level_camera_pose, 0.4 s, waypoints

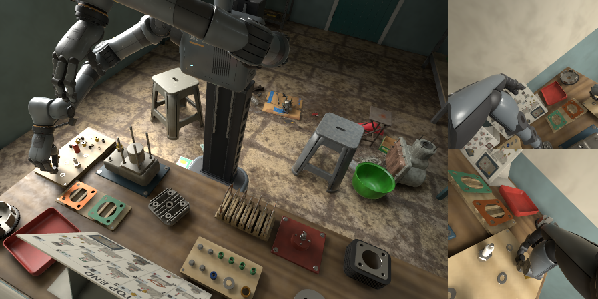R -557 813 626, 0 100 1, -10 1 -100, 2, tips 14 32 123, 24 57 124, 6 44 67, -13 40 59. L -304 377 551, 0 100 0, 43 0 90, 96, tips 17 13 122, 29 -106 123, 6 -107 125, -18 -107 121. Base. Camera 832, 7 72 69, 100 -9 0
R361703406500600501490501400002t500500500i500500500m500500500r500500500 L424594388500600500543500590096t500500500i500500500m500500500r500500500 B500500500

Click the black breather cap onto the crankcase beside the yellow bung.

R363694407500600501490501400000t505518494i499483493m500501497r500501498
